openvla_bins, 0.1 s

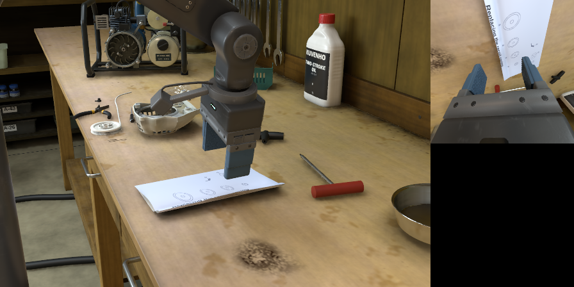R 16 17 782, -7 85 53, -41 -51 76, 69. Camera 379, -1 -94 -35

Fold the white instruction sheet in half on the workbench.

128 115 123 125 129 126 254
